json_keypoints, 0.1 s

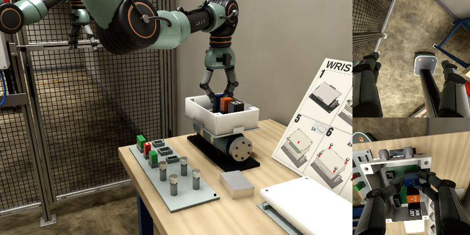R 528 -354 139, 3 1 -100, 85 -52 3, 18, tips 0 -19 144, 12 20 147, -12 11 144. L 547 297 243, 0 0 -100, 0 -100 0, 126, tips 0 75 145, 12 -74 147, -12 -74 147. Base. Camera -212 -764 384, 74 57 -34, 61 -80 -1
{"right": {"points": [523.7, -355.0, 259.2, 511.7, -344.5, 138.8, 543.8, -364.2, 139.8], "thumb": [0.0, -19.2, 144.5], "index": [11.5, 19.9, 146.6], "middle": [-11.5, 11.3, 144.3]}, "left": {"points": [546.5, 297.1, 362.5, 546.6, 224.0, 242.6, 546.7, 370.1, 242.5], "thumb": [0.0, 75.1, 145.4], "index": [11.5, -74.1, 146.5], "middle": [-11.5, -74.1, 146.5]}, "base": [0.0, 0.0, 0.000]}

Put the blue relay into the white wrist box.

{"right": {"points": [524.0, -355.0, 260.8, 510.2, -343.4, 140.4, 546.0, -365.4, 141.5], "thumb": [0.0, -22.7, 144.6], "index": [11.5, 22.3, 146.7], "middle": [-11.5, 13.6, 144.5]}, "left": {"points": [546.7, 296.9, 362.2, 546.9, 223.9, 242.1, 546.9, 370.0, 242.2]}, "base": [-0.2, 0.0, 0.000]}
